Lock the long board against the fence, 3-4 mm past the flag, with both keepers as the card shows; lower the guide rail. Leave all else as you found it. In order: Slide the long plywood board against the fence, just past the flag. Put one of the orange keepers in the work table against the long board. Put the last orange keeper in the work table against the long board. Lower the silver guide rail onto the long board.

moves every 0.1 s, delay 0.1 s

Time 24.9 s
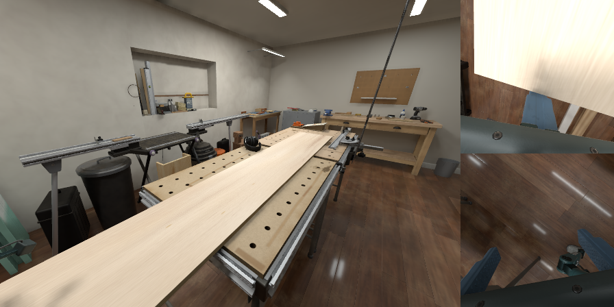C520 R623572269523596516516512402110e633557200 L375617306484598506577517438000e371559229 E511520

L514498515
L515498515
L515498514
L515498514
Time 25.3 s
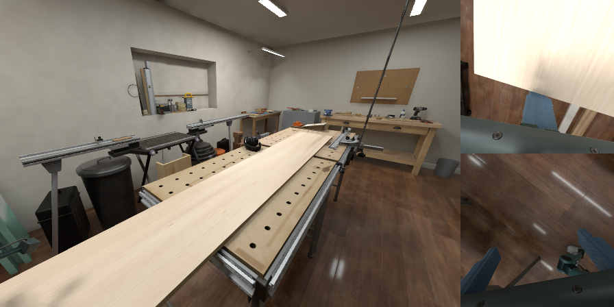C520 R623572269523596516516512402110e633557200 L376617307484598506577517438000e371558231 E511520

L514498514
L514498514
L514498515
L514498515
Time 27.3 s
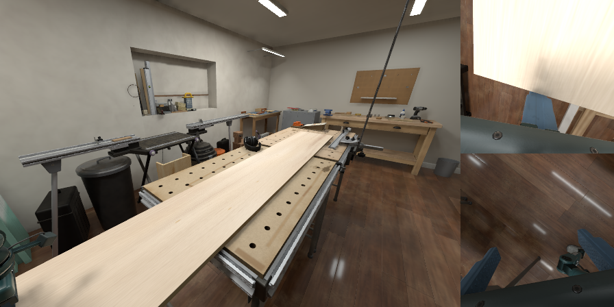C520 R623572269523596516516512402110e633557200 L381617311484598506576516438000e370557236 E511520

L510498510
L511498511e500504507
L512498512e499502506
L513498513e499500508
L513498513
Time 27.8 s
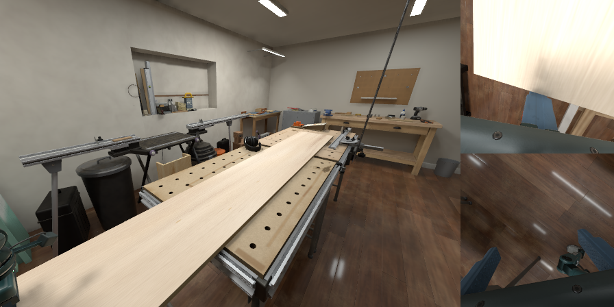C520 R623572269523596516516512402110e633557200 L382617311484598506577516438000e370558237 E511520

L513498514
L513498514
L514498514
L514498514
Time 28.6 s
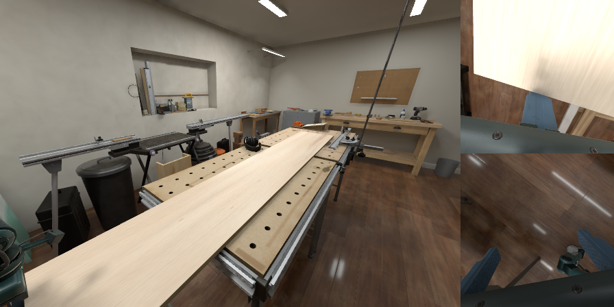C520 R623572269523596516516512402110e633557200 L384617313483598506577517438000e370558240 E511520

L515498514
L514498514
L514498514
L514498514
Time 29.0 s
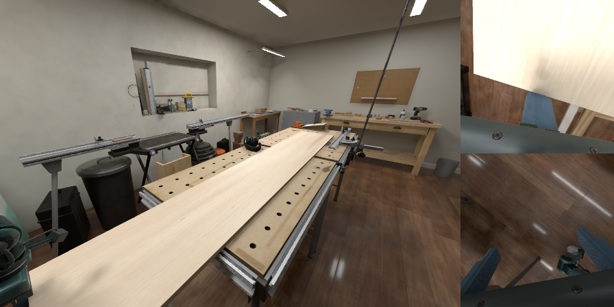C520 R623572269523596516516512402110e633557200 L385617314483598506576517438000e370557241 E511520

L514498514
L515498514
L515498514
L515498515
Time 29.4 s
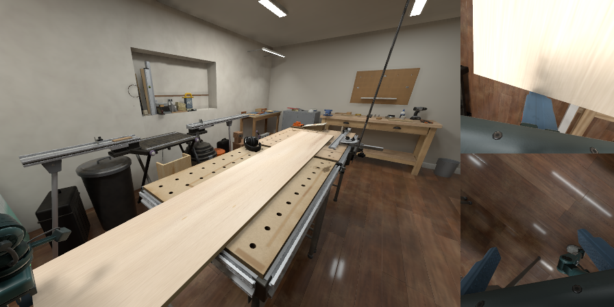C520 R623572269523596516516512402110e633557200 L387617315483598506577517438000e370557243 E511520

L514498515
L514498515
L514498515
L515498515
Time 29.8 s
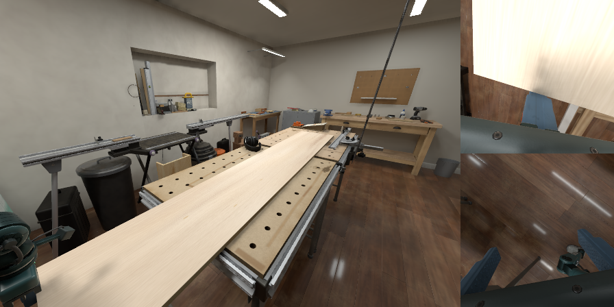C520 R623572269523596516516512402110e633557200 L388617316483598506576517438000e370556244 E511520

L515498514
L515498515
L515497515
L515497515
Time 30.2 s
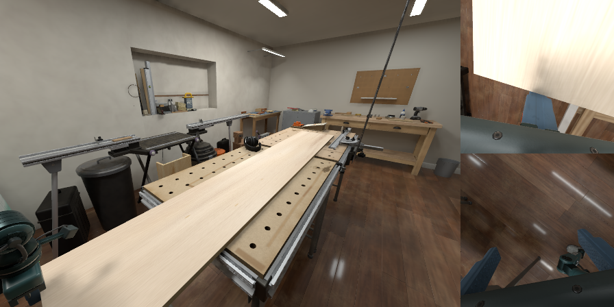C520 R623572269523596516516512402110e633557200 L389617317483598506577517438000e369556246 E511520

L515498515
L515498515
L515497514
L514497515
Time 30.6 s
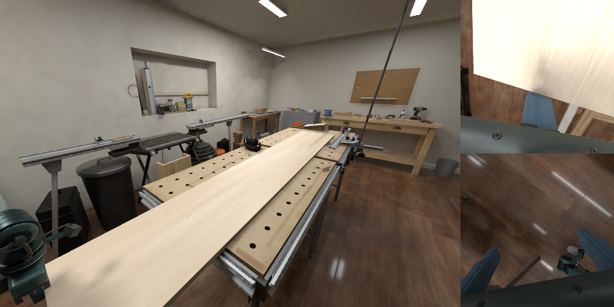C520 R623572269523596516516512402110e633557200 L390617318483598506577517438000e369555247 E511520

L514497515
L514498515
L515498515
L515497514
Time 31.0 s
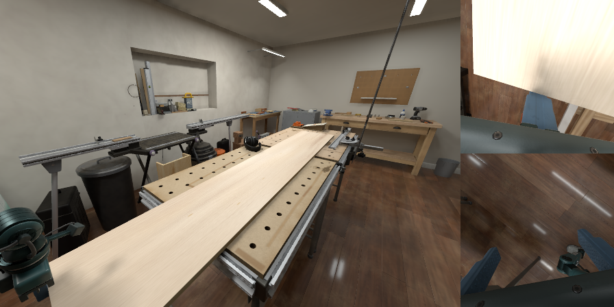C520 R623572269523596516516512402110e633557200 L391617319483598506577517438000e369555249 E511520

L515497514
L514497514
L514497514
hold
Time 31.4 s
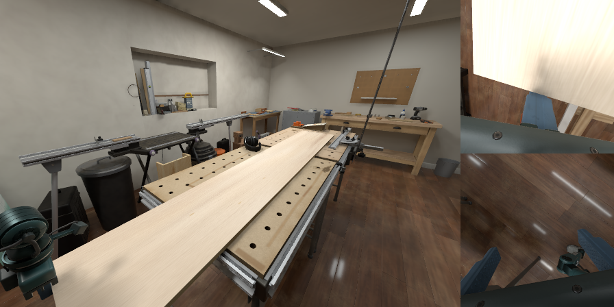C520 R623572269523596516516512402110e633557200 L393617320484598506577517438000e370555250 E511520

hold
hold
hold
hold
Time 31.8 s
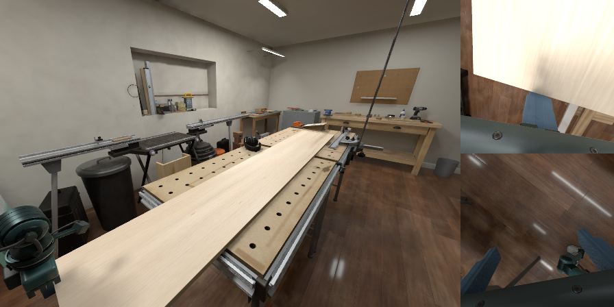C520 R623572269523596516516512402110e633557200 L393617321484598506576517438000e369555251 E511520

L509498511
L510498512
L511498512
L512498513
L513498514
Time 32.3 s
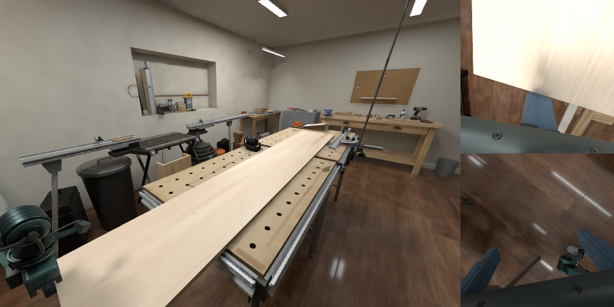C520 R623572269523596516516512402110e633557200 L394617321484598506576517438000e370554252 E511520

L513498514
L513498514
L513498514
L513497514
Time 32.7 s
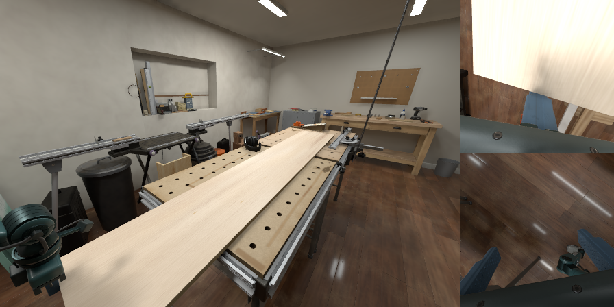C520 R623572269523596516516512402110e633557200 L395617322484598506576517438000e370554253 E511520

L513497514
L514497514
L514497514
L514497514
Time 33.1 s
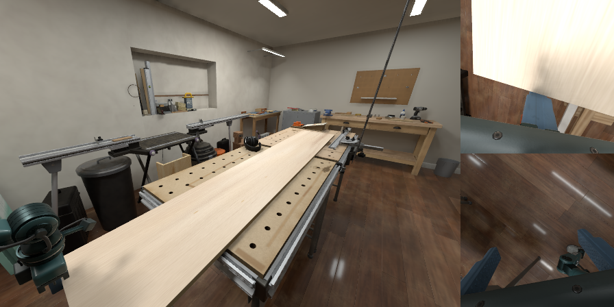C520 R623572269523596516516512402110e633557200 L396617323484598506576517438000e370553255 E511520

L514497514
L514497514
L514497514
L514497514
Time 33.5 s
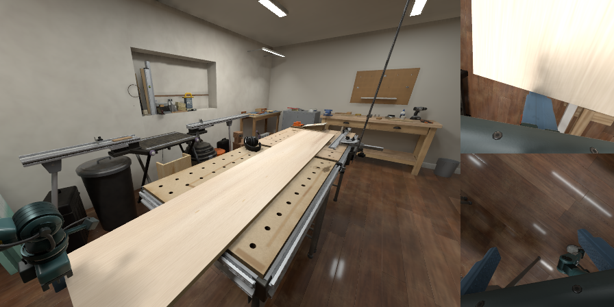C520 R623572269523596516516512402110e633557200 L397617324484598506576517438000e370553257 E511520

L514497514
L513497514
L513497513
L513497514
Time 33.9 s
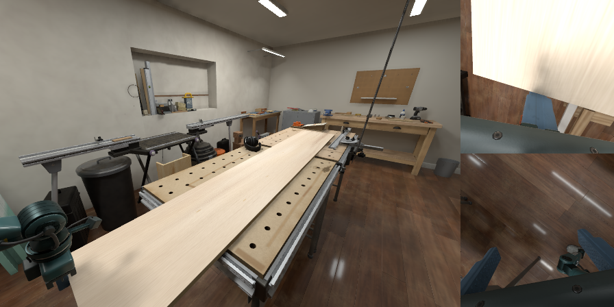C520 R623572269523596516516512402110e633557200 L398617325484598506576517438000e370553258 E511520

L514497514
L514497514
L514497514
L514497514
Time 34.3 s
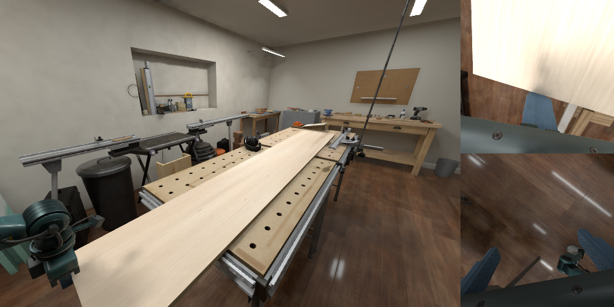C520 R623572269523596516516512402110e633557200 L400617326484598506576517438000e371552260 E511520

L514497514
L514497514
L514497514
L514497514
